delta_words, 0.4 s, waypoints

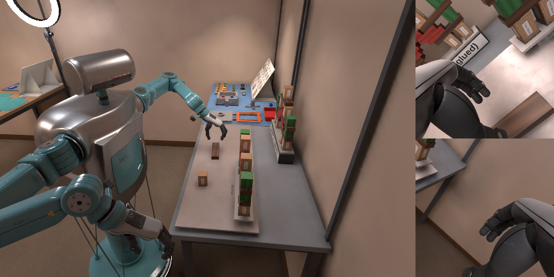R -152 526 359, 1 100 0, 100 -1 -7, 53, tips 15 13 124, 21 81 125, 4 81 125. L 24 635 1082, 0 100 0, -100 0 6, 54, tips 15 -13 124, 21 -81 125, 4 -81 125. Base. Camera 729, -1 51 86, 100 3 0

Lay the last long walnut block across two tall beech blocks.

R right 0t500501500i500499500m500499500 L right 1 down 75 away 1 tipaway 0 open 1t500500500i500500500m500500500 B500500500
